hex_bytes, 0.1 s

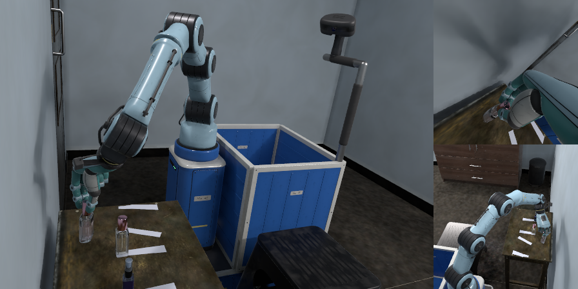R -281 475 765, -5 100 1, -73 -4 68, 11, tips 18 42 147, 28 70 148, 7 71 149, -12 51 67, -26 50 61. Camera 590, 4 34 94, 99 -12 0

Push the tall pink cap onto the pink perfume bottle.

7FF7EB80A800800800FF2800800800800800800800800800800800800800800800
